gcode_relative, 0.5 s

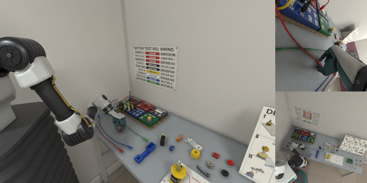R 242 -432 15, -34 4 -94, -15 -99 1, 8, tips 14 30 124, 15 62 125, 7 44 74, -10 40 66, -22 39 60. Base. Camera -463 -476 580, 91 -11 -41, -15 -99 -7

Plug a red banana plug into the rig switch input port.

G91 G1 X-0.8 Y-0.2 Z1.3 A0.1 B0.2 C0.1 S0.0
M100 (thumb) 0.2 5.7 1.1
M100 (index) 1.1 -4.7 0.3
